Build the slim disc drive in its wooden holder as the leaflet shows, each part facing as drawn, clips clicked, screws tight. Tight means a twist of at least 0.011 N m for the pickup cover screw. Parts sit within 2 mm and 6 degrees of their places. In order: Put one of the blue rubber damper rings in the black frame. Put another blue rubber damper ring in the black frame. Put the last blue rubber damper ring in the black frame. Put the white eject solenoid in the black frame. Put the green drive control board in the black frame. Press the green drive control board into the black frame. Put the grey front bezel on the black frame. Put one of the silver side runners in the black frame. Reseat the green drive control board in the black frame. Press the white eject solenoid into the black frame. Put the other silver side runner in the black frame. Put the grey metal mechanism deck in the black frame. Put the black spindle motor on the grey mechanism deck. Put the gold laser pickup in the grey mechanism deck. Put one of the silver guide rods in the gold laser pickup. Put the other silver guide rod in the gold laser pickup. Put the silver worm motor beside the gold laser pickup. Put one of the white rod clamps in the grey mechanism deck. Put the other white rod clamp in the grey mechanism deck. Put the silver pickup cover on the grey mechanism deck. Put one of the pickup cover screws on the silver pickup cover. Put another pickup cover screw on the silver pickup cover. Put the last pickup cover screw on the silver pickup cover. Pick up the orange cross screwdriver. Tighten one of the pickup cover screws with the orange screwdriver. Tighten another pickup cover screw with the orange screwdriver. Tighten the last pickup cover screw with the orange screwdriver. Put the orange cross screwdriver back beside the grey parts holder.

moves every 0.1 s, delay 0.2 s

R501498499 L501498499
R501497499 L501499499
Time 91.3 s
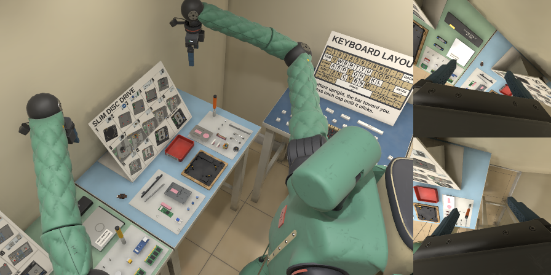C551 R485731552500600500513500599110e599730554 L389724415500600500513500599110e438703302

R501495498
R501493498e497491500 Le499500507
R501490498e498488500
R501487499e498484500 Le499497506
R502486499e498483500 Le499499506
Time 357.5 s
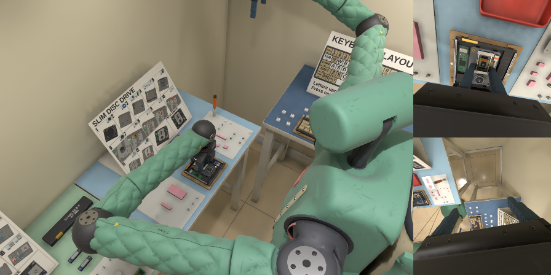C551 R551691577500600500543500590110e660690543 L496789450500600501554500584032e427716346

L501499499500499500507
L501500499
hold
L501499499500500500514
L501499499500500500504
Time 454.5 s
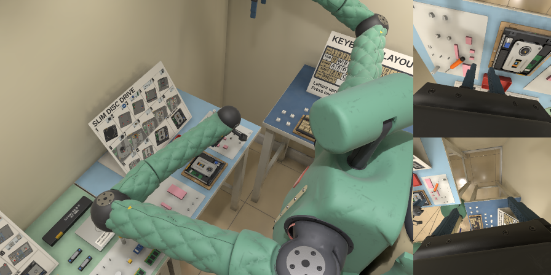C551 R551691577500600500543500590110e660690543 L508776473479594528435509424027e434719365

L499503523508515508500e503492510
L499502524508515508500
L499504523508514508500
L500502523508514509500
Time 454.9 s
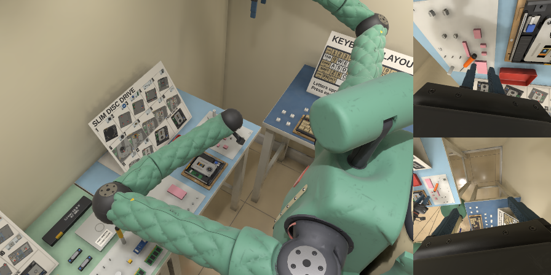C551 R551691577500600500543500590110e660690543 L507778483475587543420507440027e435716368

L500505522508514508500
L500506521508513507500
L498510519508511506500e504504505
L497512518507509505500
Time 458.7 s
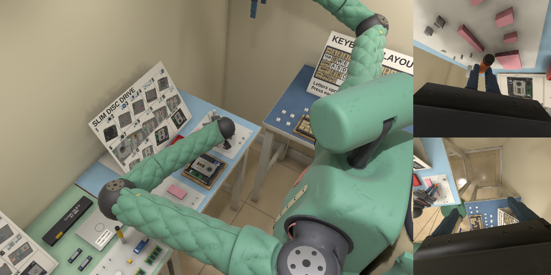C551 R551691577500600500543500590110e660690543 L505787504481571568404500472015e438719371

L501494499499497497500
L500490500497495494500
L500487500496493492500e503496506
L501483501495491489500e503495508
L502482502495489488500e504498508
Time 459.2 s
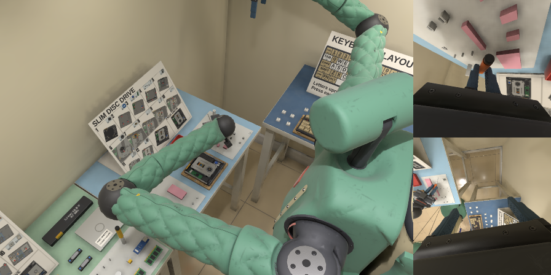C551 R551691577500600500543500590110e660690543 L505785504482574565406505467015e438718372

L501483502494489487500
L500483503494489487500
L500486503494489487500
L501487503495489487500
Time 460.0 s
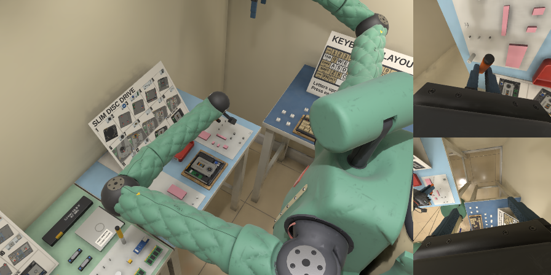C551 R551691577500600500543500590110e660690543 L505774507493588548427528438015e440720375

L500490504495489488500
L500490504495489488500
L501491504494489487500
L502491504494489487500
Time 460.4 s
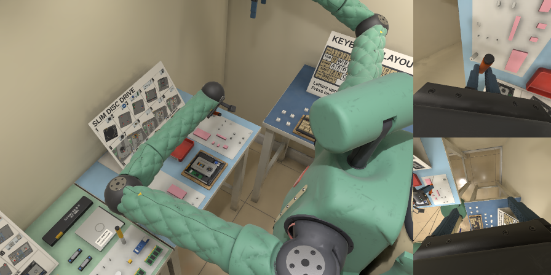C551 R551691577500600500543500590110e660690543 L505770509503592540444535425015e442722377

L502491504495489487500
L502491504495489487500
L502492504494489487500
L502493505494489487500
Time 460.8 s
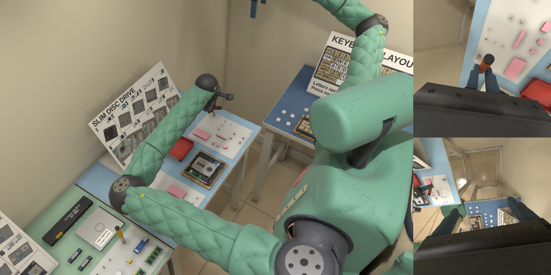C551 R551691577500600500543500590110e660690543 L506767511515593534464537414015e444726378

L501493505495489487500
L501494505495489487500
L502494505495489487500
L501495505494489487500
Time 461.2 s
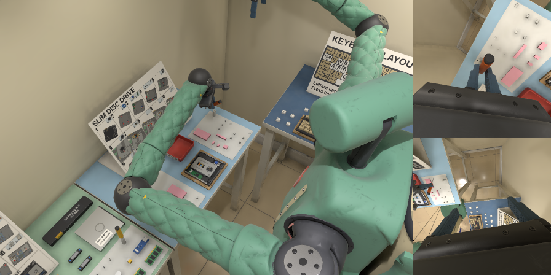C551 R551691577500600500543500590110e660690543 L506765514528591530485534407015e446730380

L501495505494489488500
L501495505494489487500
L502495505495489487500
L501497504495489487500
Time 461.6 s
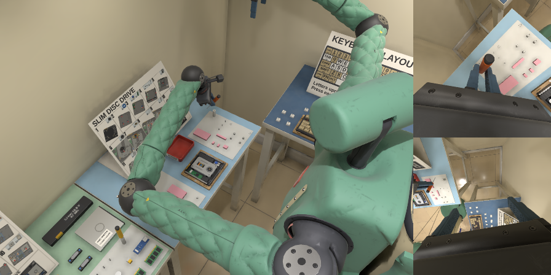C551 R551691577500600500543500590110e660690543 L507763517540588527507527404015e449735382

L502497505495489487500
L502497506494489487500
L503497505495490488500
L502497505495490488500
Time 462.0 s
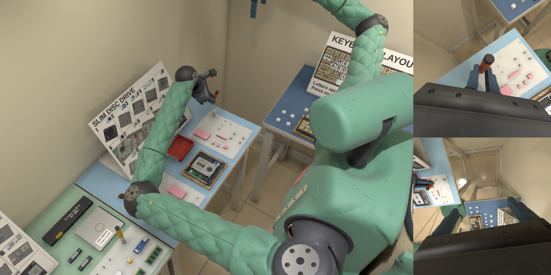C551 R551691577500600500543500590110e660690543 L507762519552581528526516405015e452740382

L502497504495490489500
L502499504496491490500
L502501503497494493500
L501503503498496496500
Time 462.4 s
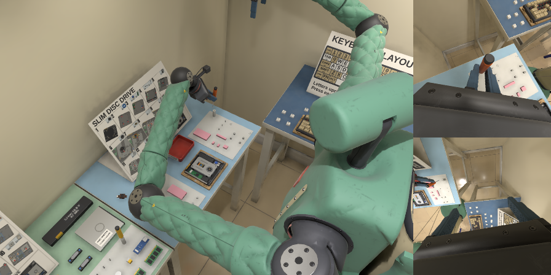C551 R551691577500600500543500590110e660690543 L508762522560574530542503409015e454745382

L501505502
L501506500500499499500
L501504499
hold
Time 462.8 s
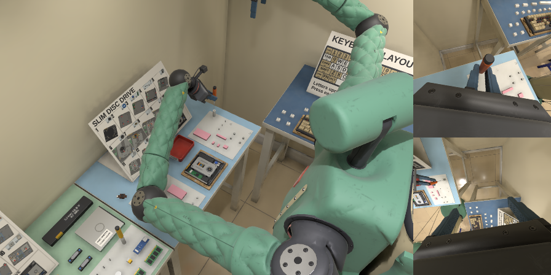C551 R551691577500600500543500590110e660690543 L508764524563571531546498411015e456747382

L501499498
hold
hold
L500498499
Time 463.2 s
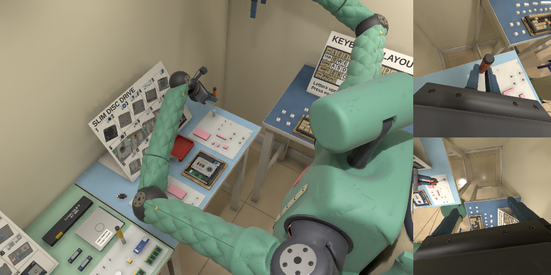C551 R551691577500600500543500590110e660690543 L508765523563571532546498411015e456747382

hold
L500500499
L500502500
L500505499
L501505499
L501503499
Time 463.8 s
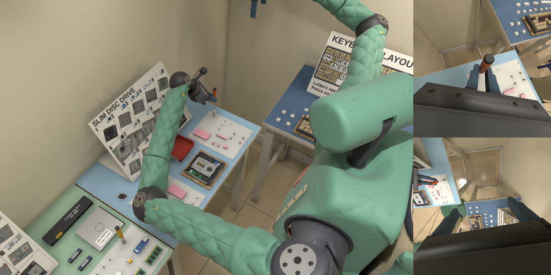C551 R551691577500600500543500590110e660690543 L508766524563571531546498411015e456748382

L500500499
hold
hold
L501501499
L501504498
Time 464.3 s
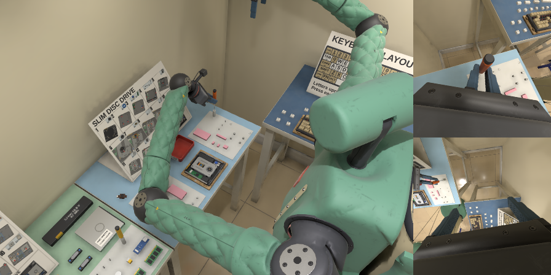C551 R551691577500600500543500590110e660690543 L508768524563571531546498411015e457748382

L501508498
L500511499
L500511499
L500510498
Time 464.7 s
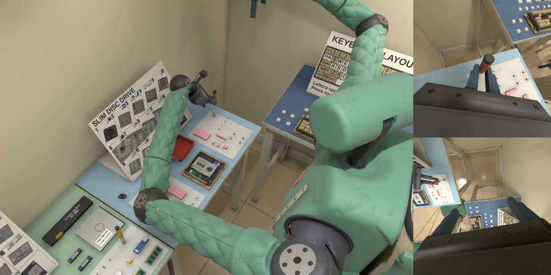C551 R551691577500600500543500590110e660690543 L508771524563571531546498411015e457750382

L500508498
L500506498
L500502498
L500500498500500500515
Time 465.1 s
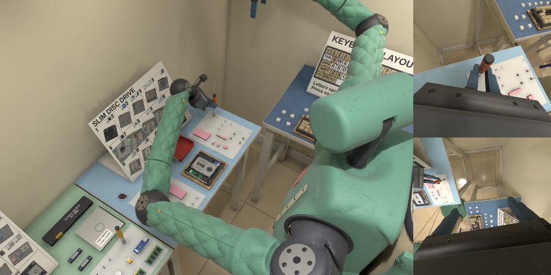C551 R551691577500600500543500590110e660690543 L508776524563571532546498411015e458752381

L500499499500500500513
hold
hold
L501498498
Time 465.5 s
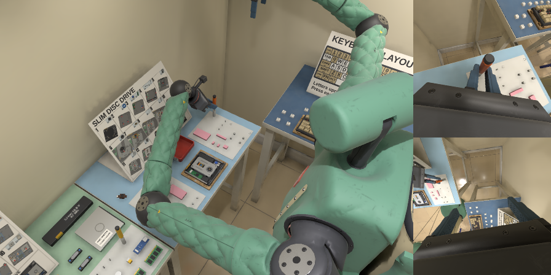C551 R551691577500600500543500590110e660690543 L508777524563570532546498411027e458752381

hold
hold
hold
hold
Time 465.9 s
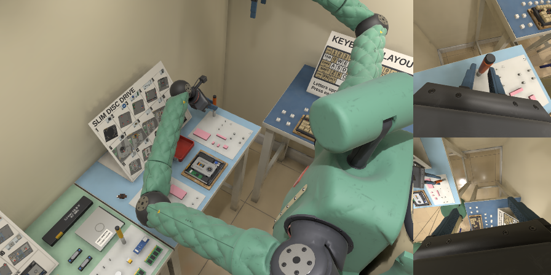C551 R551691577500600500543500590110e660690543 L508777523563571532546498411028e458752381

L500498499500501502500
L501498499499502504500
L501498499499504506500
L501498499499506508500
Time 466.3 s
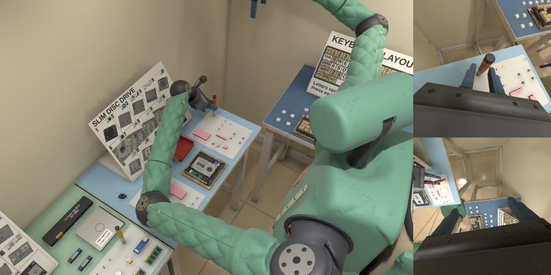C551 R551691577500600500543500590110e660690543 L508776523562572531545499411028e458751382

L501498499498507511500
L501497499497508513500
L501498499497509514500
L500498499498509514500
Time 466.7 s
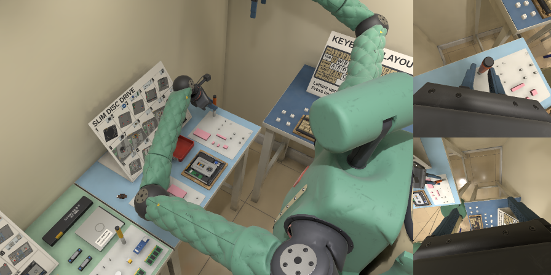C551 R551691577500600500543500590110e660690543 L508777524555580524538502407028e457743387

L500498499498509514500
L501498499497508513500
L501498499497508514500
L501499498497508514500
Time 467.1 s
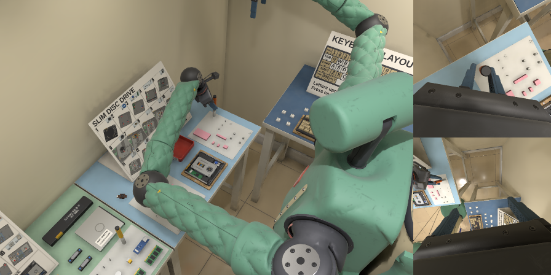C551 R551691577500600500543500590110e660690543 L508776524541590514525504403028e457733393

L501498498498509514500
L500497498498509513500
L501498498497508513500
L501498498497508513500
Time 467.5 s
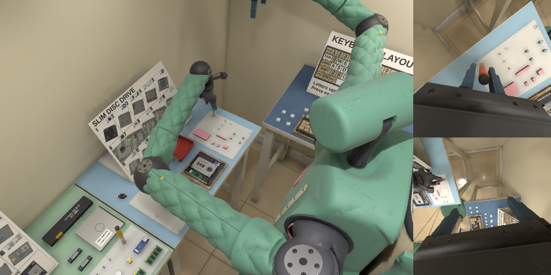C551 R551691577500600500543500590110e660690543 L508777524523597507512504401028e459724399

L500498498498508512500
L501498498498507511500
L500498498499505508500
L500498499499503505500
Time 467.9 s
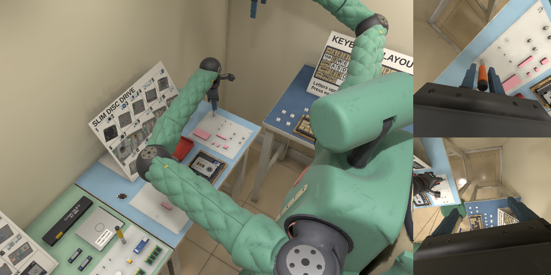C551 R551691577500600500543500590110e660690543 L508777523506600501500501400028e461716404

hold
L501498499
hold
hold
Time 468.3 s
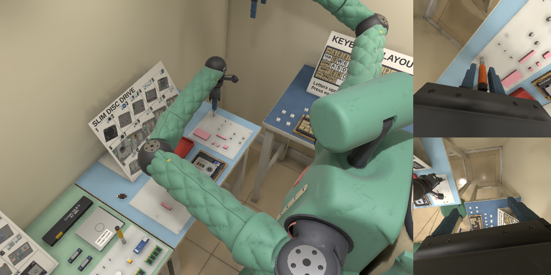C551 R551691577500600500543500590110e660690543 L508777523500600500496500400028e462715405

L500498498500500500491
L500499498500500500481
hold
hold
hold
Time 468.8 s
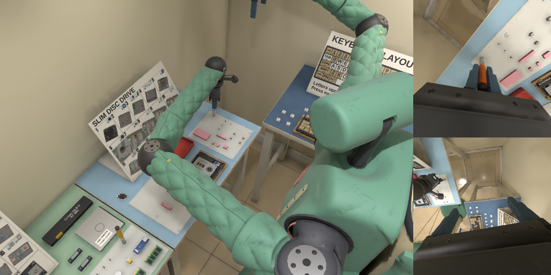C551 R551691577500600500543500590110e660690543 L508777523500600500496500400016e462715405

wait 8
L500496498
L500493498
L500489499
L501485499e507500506
L501482499
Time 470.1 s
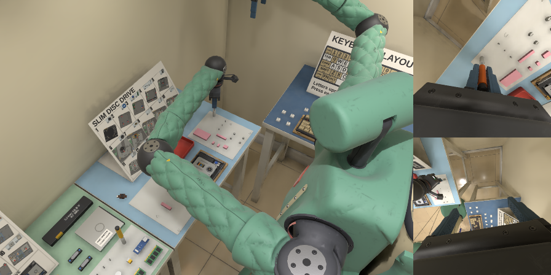C551 R551691577500600500543500590110e660690543 L508775523500600500496500400016e461714405

L500482499
L500484499
L500486499
L500489498
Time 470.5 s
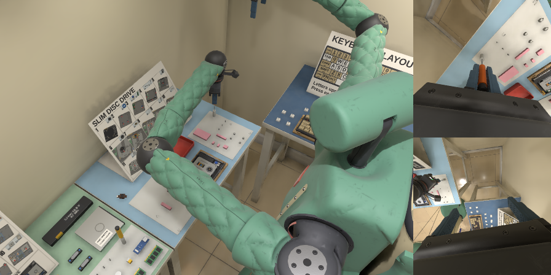C551 R551691577500600500543500590110e660690543 L508768523500600500496500400016e461712405

L500491498
hold
hold
L501498499
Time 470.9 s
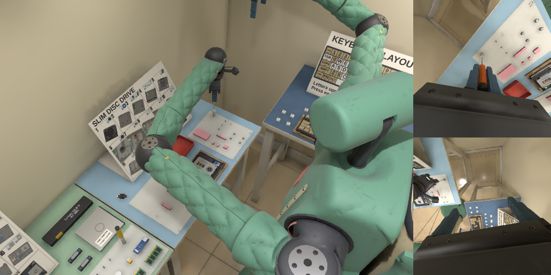C551 R551691577500600500543500590110e660690543 L508765523500600500496500400016e461710405

hold
L500498498
L500498494
L501498490500502500500
L501498482500504500500
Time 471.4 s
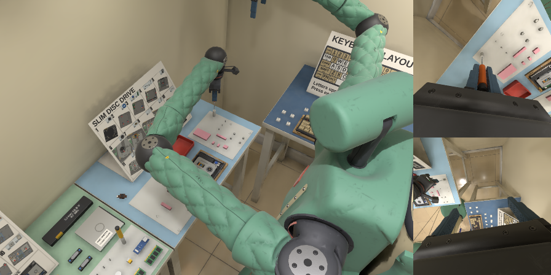C551 R551691577500600500543500590110e660690543 L508765523500600500496500400016e460710405

L501498474500505500500
L500497467500506500500
L501497463500508500500
L502498463500508500500
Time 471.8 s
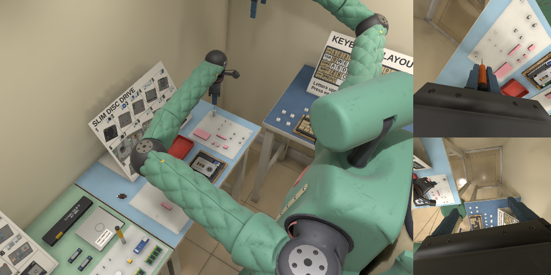C551 R551691577500600500543500590110e660690543 L508765515500600500490500400016e454710398

L502500462500508499500
L502501461499508499500
L502501460499509500500
L503500460500509500500
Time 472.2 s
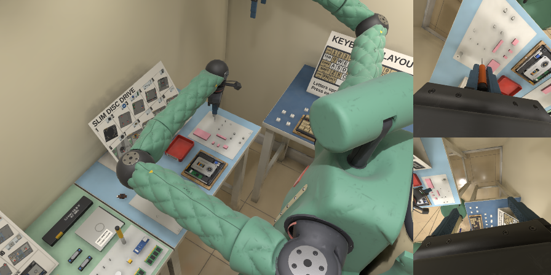C551 R551691577500600500543500590110e660690543 L508765500500600501479501402016e446711387

L502500461500508500500
L501500461499508500500
L500500462499508500500
L500500462500509500500
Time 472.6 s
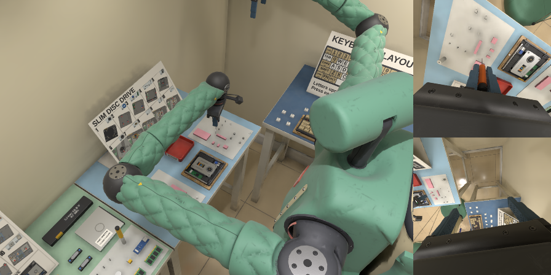C551 R551691577500600500543500590110e660690543 L509766484500600501467501406016e439712377

L500500462500509500500
L501500461499508500500
L501500463499507500500
L501501464500507500500
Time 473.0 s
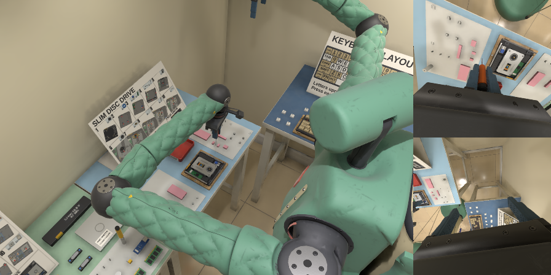C551 R551691577500600500543500590110e660690543 L509767468500600501455500410016e433712366

L501502468500506499500
L501503473499504499500
L501505479499503500500
L501505487500502500500
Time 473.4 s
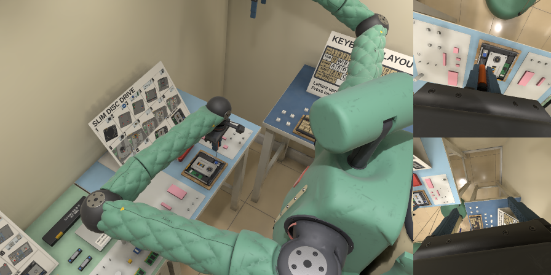C551 R551691577500600500543500590110e660690543 L510768454500600500447500415016e429713356

L500505492
L500504496
L500502498
L500500498
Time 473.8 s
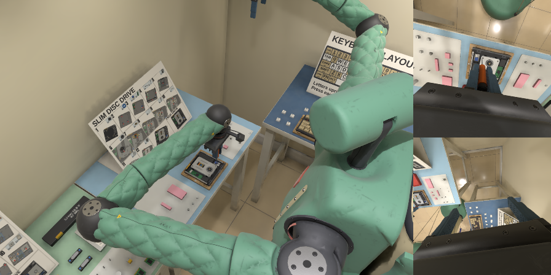C551 R551691577500600500543500590110e660690543 L509770450500600500445500416016e429714353

hold
hold
hold
L500500499
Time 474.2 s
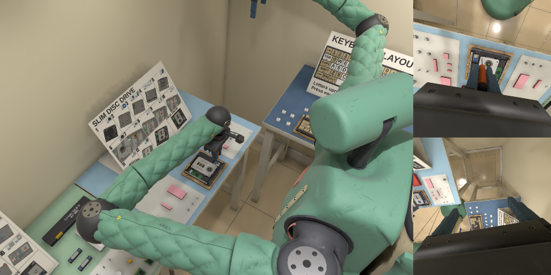C551 R551691577500600500543500590110e660690543 L509771450500600500445500416016e429714353

hold
L500501499
L500502499
hold
hold
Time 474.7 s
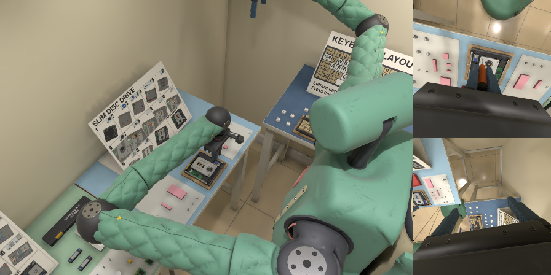C551 R551691577500600500543500590110e660690543 L509772450501600500445500416016e429715352

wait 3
L500500498
L499500498
hold
L500501499
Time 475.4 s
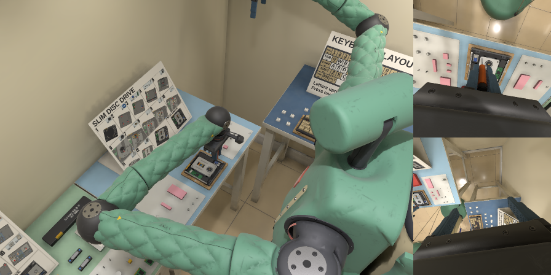C551 R551691577500600500543500590110e660690543 L509772450501600500445500416016e428715352

hold
hold
hold
L500501499500515501500
